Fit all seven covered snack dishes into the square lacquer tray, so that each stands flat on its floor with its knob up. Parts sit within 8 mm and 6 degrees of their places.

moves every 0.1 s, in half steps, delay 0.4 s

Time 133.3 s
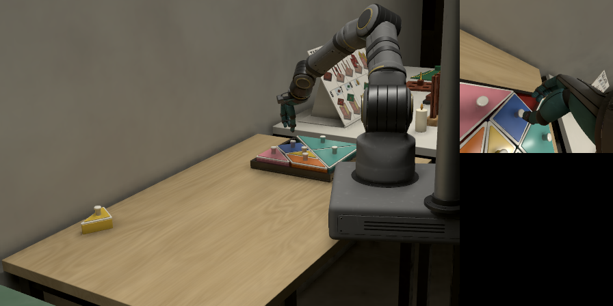C518 R539648753502600507470494595032t512517605i517562605m504562605e587563670

R564498511500508500500 B513501517
R560500511498508499500 B512501515
R554498508500506500500 B511501514
R550498508500506500500 B510501513
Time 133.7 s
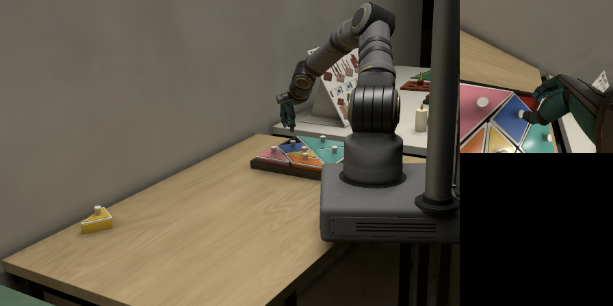C518 R539649753502600507470494595032t512517605i517562605m504562605e583562668

R546500508500506500500 B509501512
R539500507 B508501510
R533500506500504500500 B507500508
R527498505 B506500507
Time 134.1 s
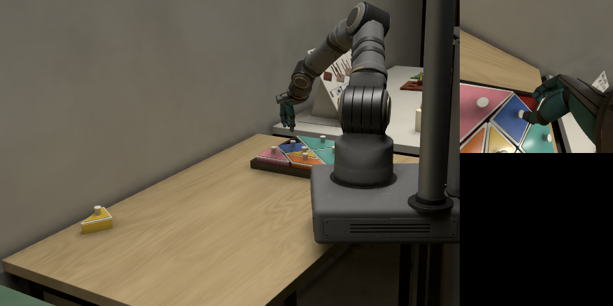C518 R539648753502600507470494595032t512517605i517562605m504562605e580562667

R521498502500504500500 B504500505
R515498501 B503501504
hold
hold
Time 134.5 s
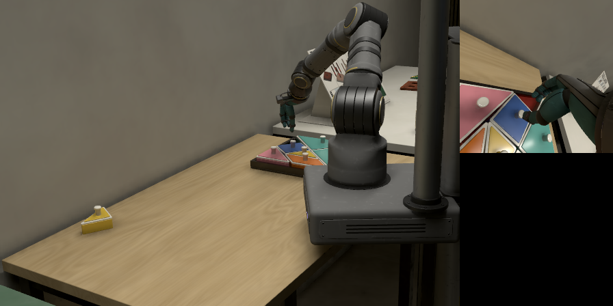C518 R539648753502600507470494595032t512517605i517562605m504562605e579562666

R500500500
hold
hold
hold
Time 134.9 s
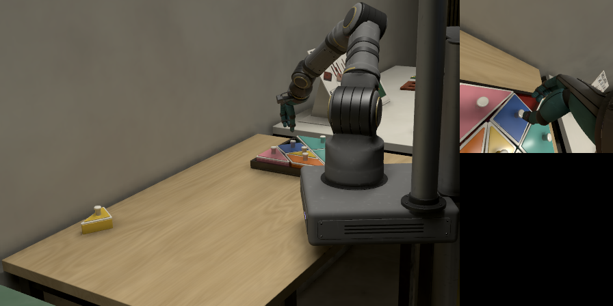C518 R539648753502600507471494595032t512517605i517562605m504562605e579562666

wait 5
R496498498
R494498495e504500500
R488500489500498500500e505500498
R483500485e504498497
R474500480500496500500e502498496
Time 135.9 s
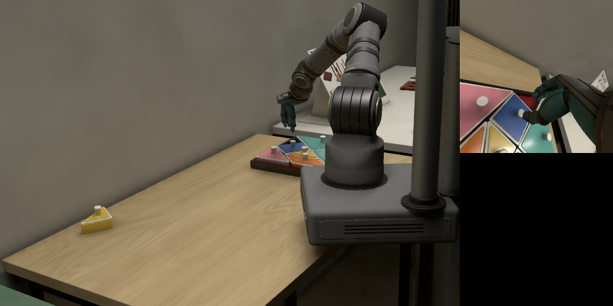C518 R540648753502600507471494595032t512517605i517562605m504562605e579562666

R468500475500496500500e502496496
R459500465500494500500e502496496
R454500458500494500500e505496496
R448500453500494500500e508500497
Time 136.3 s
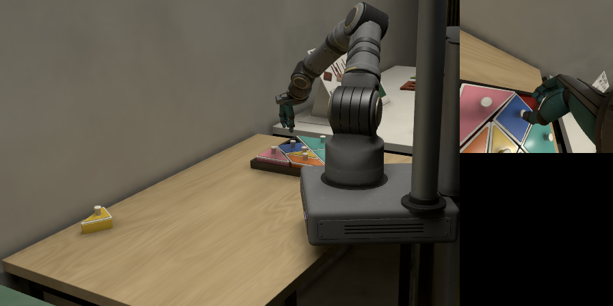C518 R538648751502600507470494595032t512517605i517562605m504562605e580561665

R443502448500492500500e513506500
R436500445500490500500e510506503
R429498441500490500500e497500501
R423498435500490500500
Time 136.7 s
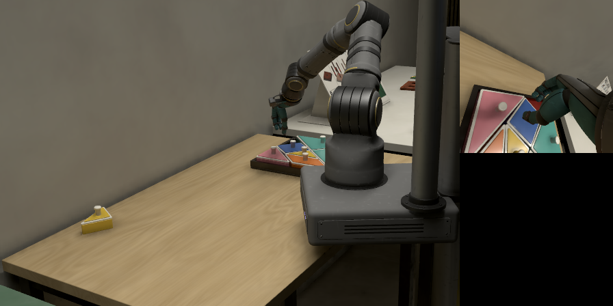C518 R530648744502600507467494594032t512517605i517562605m504562605e581561664

R419500431500490500500
R418500428500488500500
R418500428500488500500
R419500431500488500500
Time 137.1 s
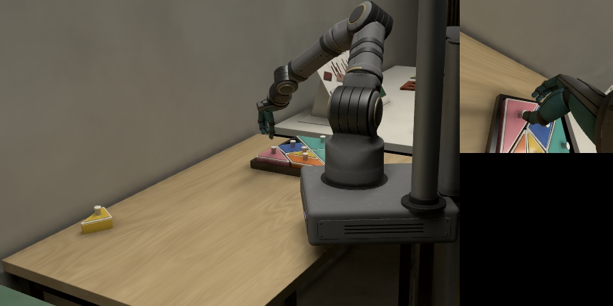C518 R519648734501600507461494592032t512517605i517562605m504562605e580561665

R419502431500490500500
R417502430497490501500
R418502428497490501500e453502507
R418500428500488500500
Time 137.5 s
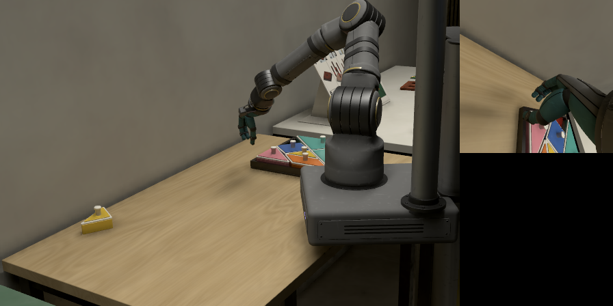C518 R504649721501600508455493589032t512517605i517562605m504562605e575560665

R420500429500488500500
R419500431500488500500
R419500431500490500500
R417498430500490500500
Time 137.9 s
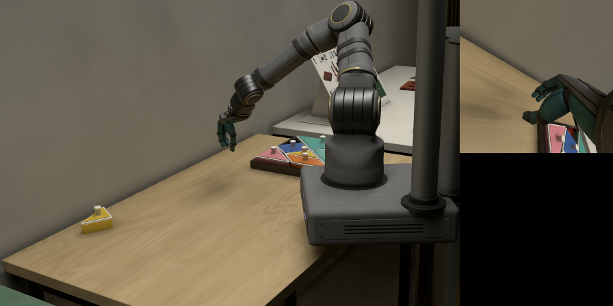C518 R489649709500600507449494586032t512517605i517562605m504562605e567561667

R418498428500490500500
R420498429500488500500
R420500429499488502500
R420500429499488502500
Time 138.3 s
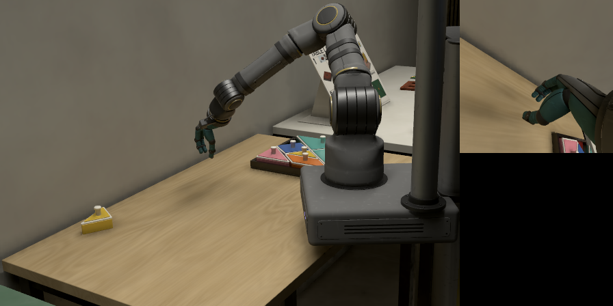C518 R474649696500600507443494582032t512517605i517562605m504562605e557563668

R420498429500490500500
R420496429500490500500
R420498427500488500500
R422498428499488502500
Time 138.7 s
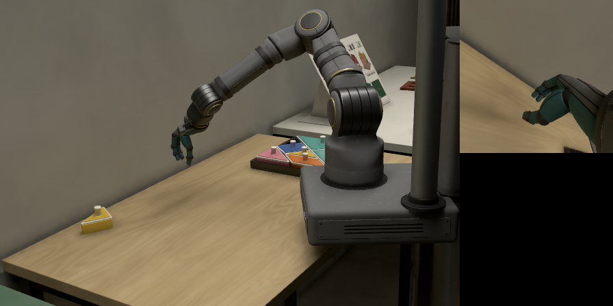C518 R460649683499600507438494578032t512517605i517562605m504562605e546567668

R421500430501488503500
R421500430501490503500
R421498430502490501500
R422498433500490500500
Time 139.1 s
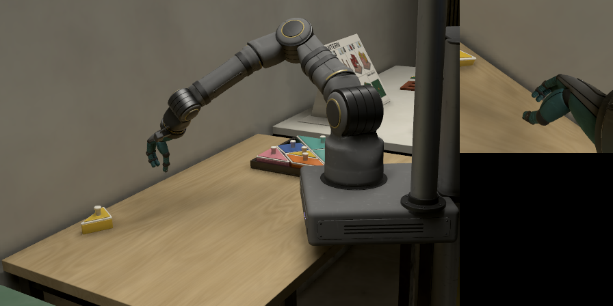C518 R445648670499600507432494574032t512517605i517562605m504562605e534571664

R426498435500488500500
R432502440499490502500e447522450
R438504445501490503500e452518448
R446510452501492503500e459524454
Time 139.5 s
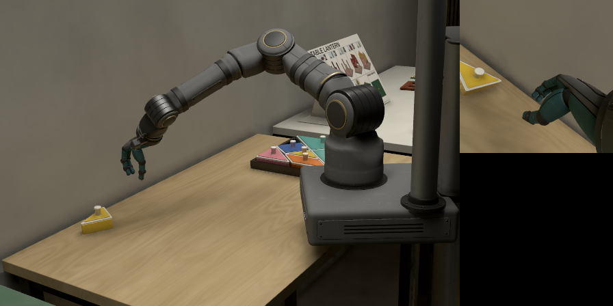C518 R430648657498600507428494569032t512517605i517562605m504562605e522577658

R455516461
R469526473500496500500
R481534485
R492534494
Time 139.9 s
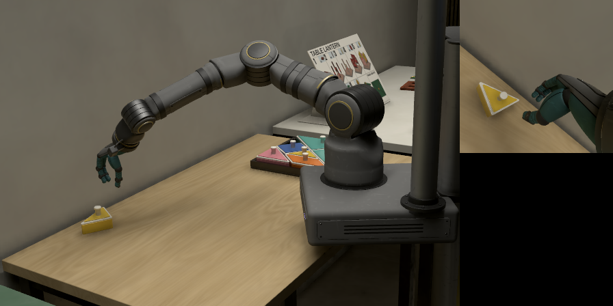C518 R418649646498600507424494564032t512517605i517562605m504562605e512581649

R498532499
R502522501
R502514501
hold
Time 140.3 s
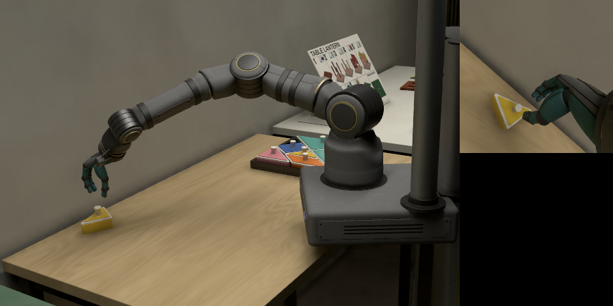C518 R413654641498600507422494563032t512517605i517562605m504562605e508587645

hold
hold
hold
hold
